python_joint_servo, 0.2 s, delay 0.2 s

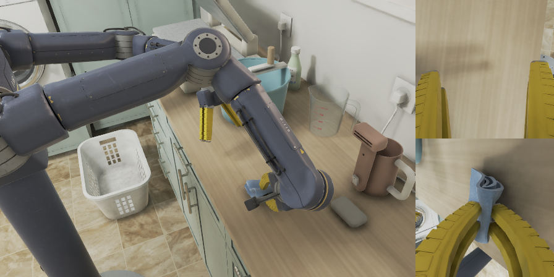R joints 98 2 127 89 54 116 67, 580 -396 42, 17 66 -73, -18 -71 -68, 8. L joints 75 9 -81 83 108 -81 7, 598 -148 68, -3 -46 -89, -100 -5 6, 110. Camera 161 -880 740, 36 69 -63, 86 -51 -7
right.servo_j([1.712, 0.031, 2.219, 1.549, 0.939, 2.026, 1.173])
right.gripper.move(0.008)
left.servo_j([1.301, 0.165, -1.412, 1.451, 1.882, -1.419, 0.129])
left.gripper.move(0.110)

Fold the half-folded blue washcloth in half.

right.servo_j([1.778, 0.024, 2.234, 1.540, 0.824, 2.061, 1.147])
right.gripper.move(0.006)
left.servo_j([1.223, 0.159, -1.338, 1.394, 1.999, -1.264, 0.362])
left.gripper.move(0.070)
